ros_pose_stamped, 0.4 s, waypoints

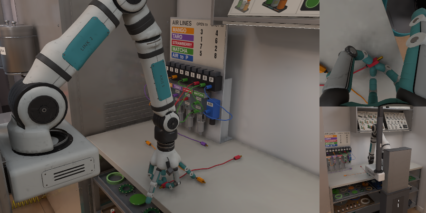R 441 -9 2, -1 1 -100, -12 99 1, 11, tips 0 -14 132, 108 -35 133, 7 11 132, -7 11 132, -109 -35 133. Base. Camera -85 -710 594, 55 77 -32, 81 -58 0
pose: {position: {x: 0.4413, y: -0.0088, z: 0.0021}, orientation: {x: 0.060, y: -0.998, z: -0.003, w: 0.004}}
gripper: {position: 0.0108}
thumb: {thumb_x: 0.0000, thumb_y: -0.0135, thumb_z: 0.1316}
index: {index_x: 0.1083, index_y: -0.0351, index_z: 0.1331}
middle: {middle_x: 0.0070, middle_y: 0.0113, middle_z: 0.1323}
ring: {ring_x: -0.0069, ring_y: 0.0115, ring_z: 0.1322}
little: {little_x: -0.1088, little_y: -0.0354, little_z: 0.1327}
base: {forward: 0.0000, left: 0.0000, turn_left: 0.000}

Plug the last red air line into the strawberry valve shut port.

pose: {position: {x: 0.4405, y: -0.0087, z: 0.0119}, orientation: {x: 0.045, y: -0.999, z: -0.003, w: 0.005}}
gripper: {position: 0.0002}
thumb: {thumb_x: 0.0000, thumb_y: -0.0010, thumb_z: 0.1221}
index: {index_x: 0.1008, index_y: -0.0326, index_z: 0.1392}
middle: {middle_x: 0.0000, middle_y: -0.0002, middle_z: 0.1229}
ring: {ring_x: -0.0004, ring_y: 0.0004, ring_z: 0.1228}
little: {little_x: -0.1008, little_y: -0.0326, little_z: 0.1393}
base: {forward: 0.0000, left: -0.0001, turn_left: 0.000}
